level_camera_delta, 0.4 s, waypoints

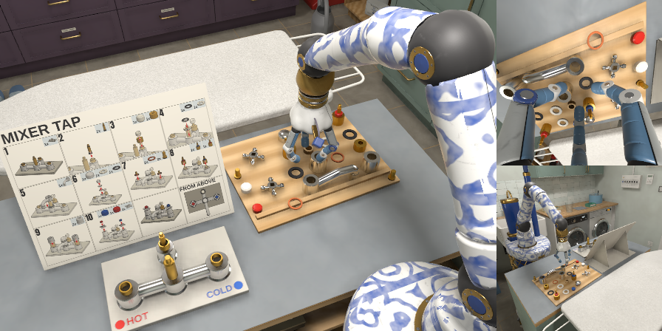R 115 749 734, 0 100 0, -89 -1 45, 43, tips 0 -30 147, 25 15 146, -26 15 147. Base. Camera 853, -2 73 68, 100 3 0

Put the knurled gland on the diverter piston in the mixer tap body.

R629527589500529499501t500500500i500500500m500500500 B500500500
